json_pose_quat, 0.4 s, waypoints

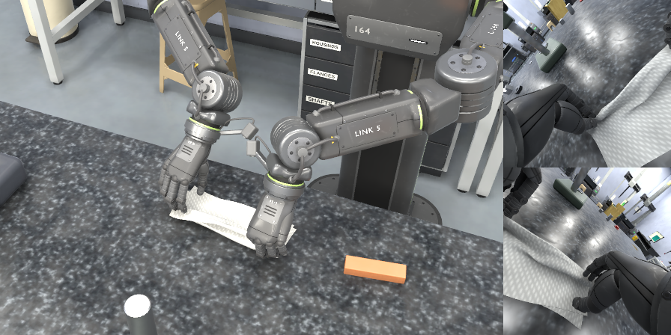R 583 -247 26, 5 -2 -100, 97 -22 5, 39, tips 13 13 104, 18 65 105, 4 65 105, -11 65 102, -23 67 91. L 632 -82 25, -17 3 -98, -97 15 18, 0, tips 13 -32 105, 18 -42 106, 4 -41 106, -11 -38 103, -23 -40 92. Camera 1239 143 836, -66 -27 -70, -38 93 0
{"right": {"position": [0.583, -0.247, 0.026], "rotation": [0.023, 0.781, 0.624, 0.015], "gripper": 0.039, "thumb": [0.013, 0.013, 0.104], "index": [0.018, 0.065, 0.105], "middle": [0.004, 0.065, 0.105], "ring": [-0.011, 0.065, 0.102], "little": [-0.023, 0.067, 0.091]}, "left": {"position": [0.632, -0.082, 0.025], "rotation": [0.057, 0.649, -0.755, -0.068], "gripper": 0.000, "thumb": [0.013, -0.032, 0.105], "index": [0.018, -0.042, 0.106], "middle": [0.004, -0.041, 0.106], "ring": [-0.011, -0.038, 0.103], "little": [-0.023, -0.040, 0.092]}}

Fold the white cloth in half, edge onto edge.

{"right": {"position": [0.583, -0.247, 0.013], "rotation": [0.026, 0.781, 0.623, 0.018], "gripper": 0.040}, "left": {"rotation": [0.059, 0.651, -0.754, -0.069], "thumb": [0.016, -0.057, 0.093], "index": [0.016, -0.027, 0.098], "middle": [0.004, -0.034, 0.101]}}
